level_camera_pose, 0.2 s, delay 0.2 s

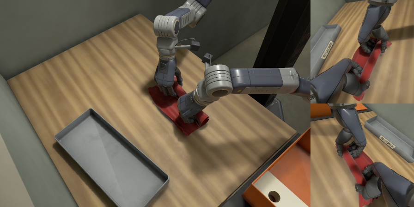R 48 719 588, 35 92 19, -43 34 -83, 20, tips 23 34 123, 20 73 126, 4 64 126, -13 60 121, -27 61 109. L 107 718 483, 35 92 19, 94 -34 -8, 20, tips 23 -32 124, 21 -71 126, 4 -62 126, -12 -57 122, -28 -59 109. Base. Camera 1574, -4 81 58, 100 5 0
R512680397535592519457534417020t500500500i500500500m500500500r500500500l500500500 L527680371535592519594466492020t500500500i500500500m500500500r500500500l500500500 B500500500

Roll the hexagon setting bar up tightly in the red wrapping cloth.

R510682397544587524461542418005t496529487i500476493m500490497r500501500 L525682370544586524590457489005t496472488i500522494m501511496
